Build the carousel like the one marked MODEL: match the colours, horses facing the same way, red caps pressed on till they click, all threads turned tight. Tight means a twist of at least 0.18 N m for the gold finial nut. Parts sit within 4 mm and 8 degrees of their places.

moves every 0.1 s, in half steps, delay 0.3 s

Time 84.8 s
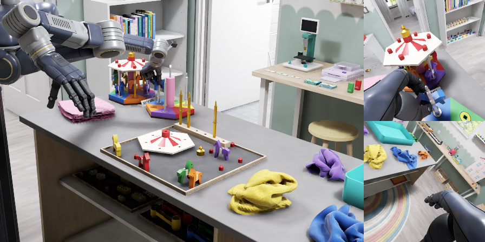C521 R431605557501600500593499463096t515488623i521606624m504606625r487607622l472604602e452579621 L472670832525593527571501429011t515466625i524440625m506441625r490457555l478458550e408610798

L506530500
L504514500
hold
L506508502
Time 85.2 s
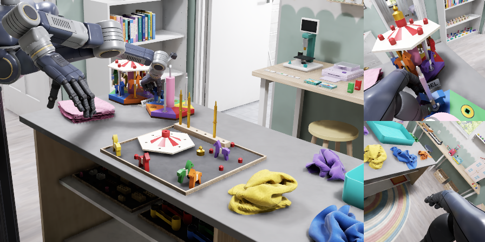C521 R431605557501600500593499463096t515488623i521606624m504606625r487607622l472604602e452579621 L472682832525593527571501429011t515466624i524440625m506441625r490457555l478458550e409616796

hold
Lt501489496i499505498m500506497
Lt500497500i500501500m500502500
L506506500t500501500i500499500m500499500
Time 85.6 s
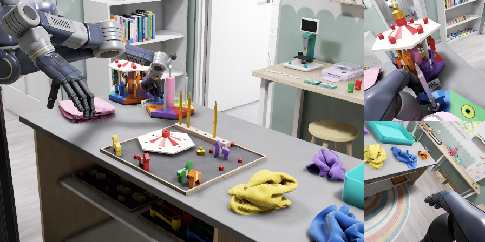C521 R431605557501600500593499463096t515488623i521606624m504606625r487607622l472604602e452579621 L471683832525593527571502429011t515466624i524440625m506441625r490457555l478458550e410617796

Lt500502500i500497500m500497500
Lt500503500i500496500m500496500
Lt500502500i500497500
Lt500502500i500499500r500501501l500501501
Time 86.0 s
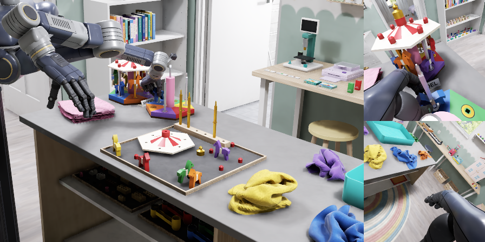C521 R431605557501600500593499463096t515488623i521606624m504606625r487607622l472604602e452579621 L471683832525593527571501429014t515468625i524439625m507439626r490457555l478458550e410617796

Lr500501502l501503503
Lr500502506l500501504
L504502502r500501504l501502506
Lr500502507
